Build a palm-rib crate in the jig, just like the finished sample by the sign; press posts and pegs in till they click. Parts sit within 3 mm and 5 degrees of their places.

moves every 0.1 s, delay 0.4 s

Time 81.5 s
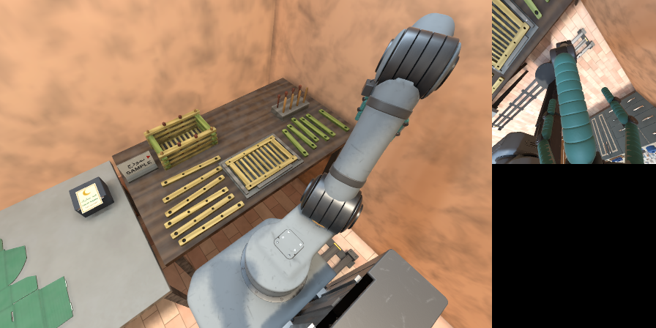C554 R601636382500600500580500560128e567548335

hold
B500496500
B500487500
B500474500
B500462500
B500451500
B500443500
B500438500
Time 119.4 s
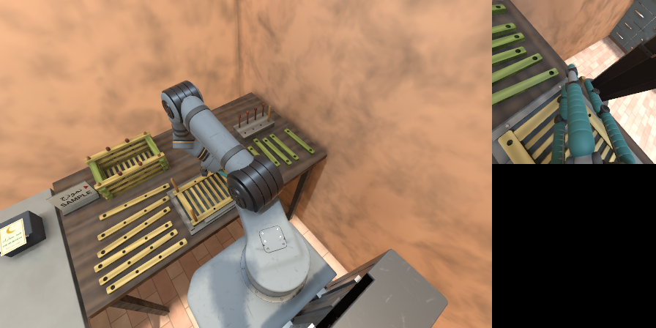C554 R504692373579558482538430440046e459594370

R509486543500488499500
R510499552499484499500
R511505555499483499500
R511507556500483499500
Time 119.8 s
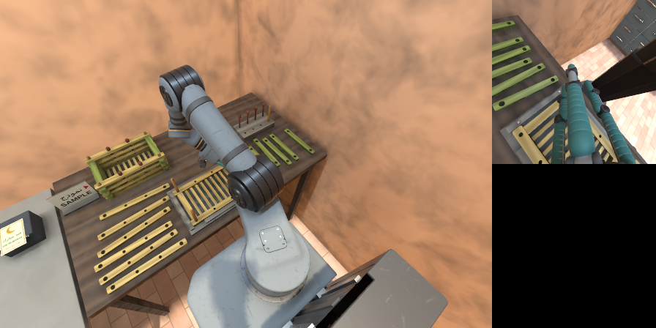C554 R505677376580558485540430441046e463581368

R511507556501483499500
R511507556501483500500
R511507555501483500500
R511507555501483500500
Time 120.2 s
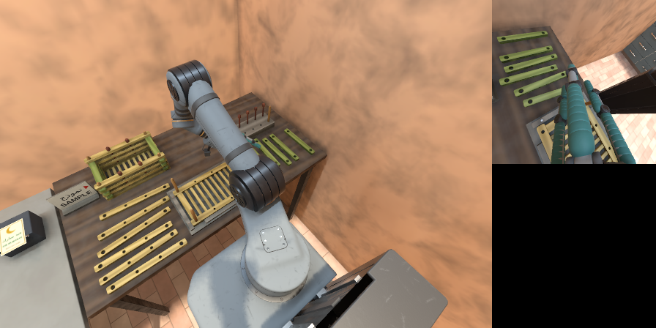C554 R509674396581558501551429451046e467581370

R510507556500482500500
R510507556500482500500
R510507556501483500500
R510507555501483500500
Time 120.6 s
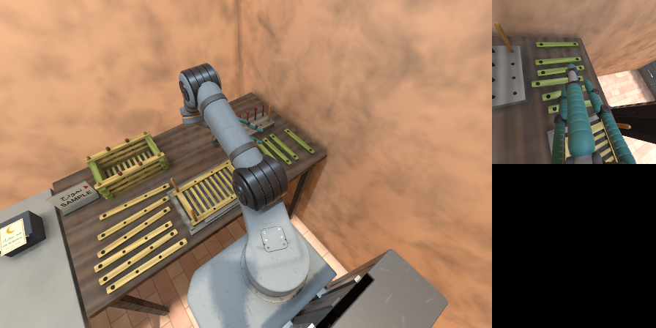C554 R513677419579557520560429464046e472586376

R510507554500483501500
R509506549500484501500
R507505537501488500500
R504503524501492500500
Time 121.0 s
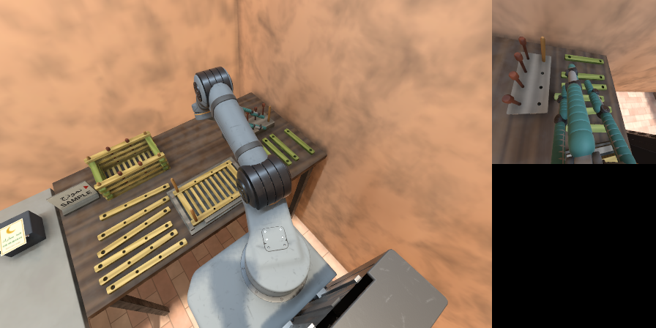C554 R517680443573557538567429479046e480591381

R501502512500495500500
hold
hold
hold
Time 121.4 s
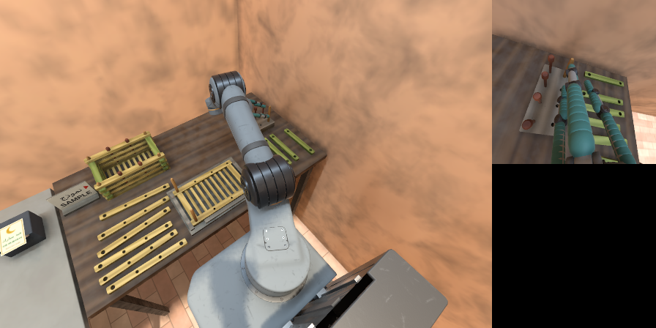C554 R521682462563557552570429493046e488597385

hold
R503503503500500500496
R507506506
R511511510
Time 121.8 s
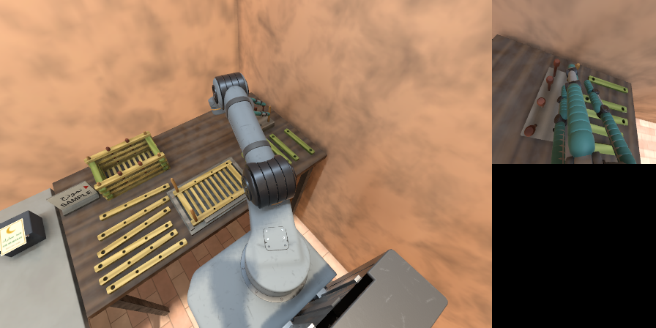C554 R521682465561557554570429496046e489598386

R513513513501500501500
R514513513
R515512512
R512511511
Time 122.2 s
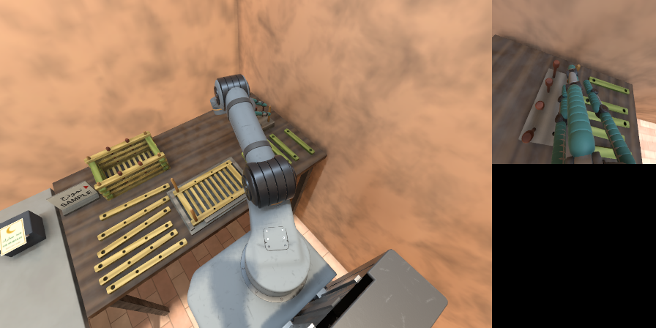C554 R523684467561557554570429496042e490599387

R509508508
R503504505
hold
hold
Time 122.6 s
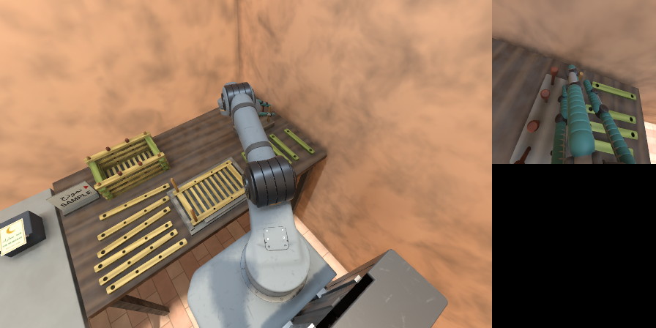C554 R530690472561558554571429496042e494607389

hold
R501500500500500500460
R500500500500500500460
R500500500500500500460
R500500500500500500463
